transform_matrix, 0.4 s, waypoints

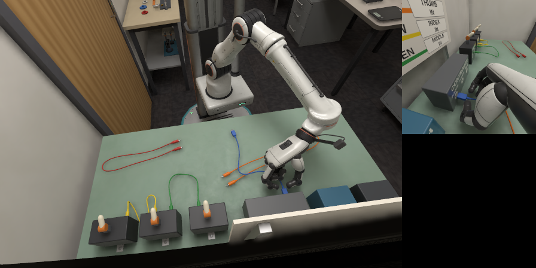R 768 3 33, 55 -11 -83, -21 -98 -1, 11, tips 24 44 155, 25 90 157, 9 62 105, -14 57 93, -30 55 84. Base. Camera 927 -282 748, -56 8 -82, 27 96 -9
matrix: 0.806 -0.206 0.555 0.768 -0.176 -0.978 -0.108 0.003 0.565 -0.010 -0.825 0.033; gripper: 0.011; thumb: 0.024 0.044 0.155; index: 0.025 0.090 0.157; middle: 0.009 0.062 0.105; ring: -0.014 0.057 0.093; little: -0.030 0.055 0.084
base: 0.000 0.000 0.000

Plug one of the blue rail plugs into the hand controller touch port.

matrix: 0.806 -0.206 0.555 0.767 -0.176 -0.979 -0.107 0.003 0.566 -0.011 -0.825 0.026; thumb: 0.024 0.043 0.154
